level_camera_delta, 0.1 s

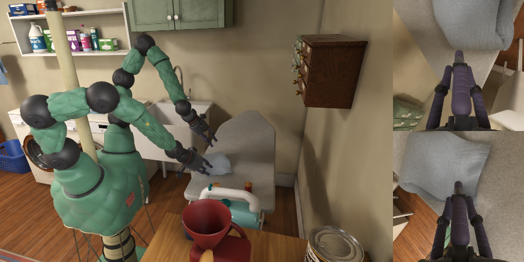R 20 638 941, 55 72 42, 72 -16 -67, 30. L 53 567 1084, 55 83 9, -82 56 -14, 30. Camera 1544, -2 42 91, 100 5 0

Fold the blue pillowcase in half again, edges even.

R499500496500500500501
